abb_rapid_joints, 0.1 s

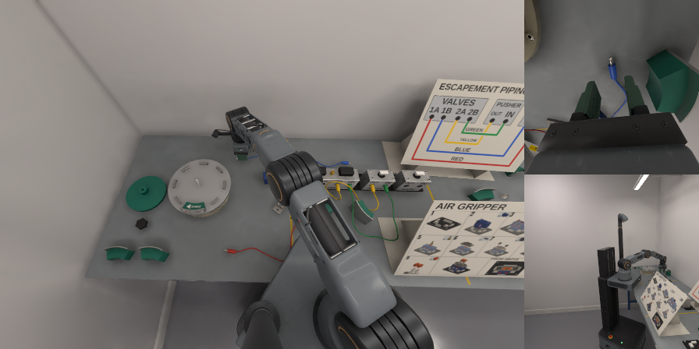R joints -62 72 44 0 65 -62, 354 554 53, -1 0 -100, 83 55 -1, 40. Torso joints 573. Base. Head 35 60. Camera -6 205 734, 41 29 -87, 57 -82 0
MoveAbsJ [-61.9,71.6,43.8,0.5,64.9,-61.9], vmax, fine, tool0;
g_MoveTo 40.1;
Set_torso [572.9];
Set_base [0.0,0.0,0.0];
Set_head [35.1,60.0];

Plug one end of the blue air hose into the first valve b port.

MoveAbsJ [-61.8,72.2,43.2,0.2,64.9,-61.5], vmax, fine, tool0;
Set_base [-0.1,0.0,0.0];
